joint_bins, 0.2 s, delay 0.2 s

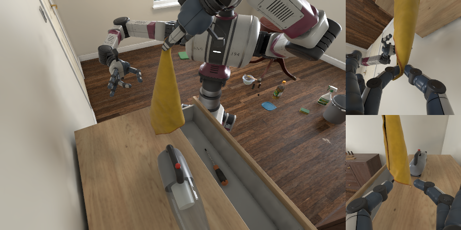R joints 111 105 68 124 -18 -41 8, 429 -304 381, 50 85 -14, 86 -50 0, 36, tips 0 -28 145, 23 103 129, 0 26 147, -23 103 129. L joints 118 8 107 62 128 84 59, 500 -118 603, -9 -66 -74, 99 -14 0, 0, tips 0 9 146, 23 -78 145, 0 -6 148, -23 -83 144. Torso joints 242. Camera 962 45 826, -65 -21 -73, -31 95 0

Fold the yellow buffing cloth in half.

137 126 120 124 130 123 98 73 128 128 128 128 128 128 128 128 128 128 128 128 130 130 126 132 126 125 135 0 128 128 128 128 128 128 128 128 128 128 128 128 128
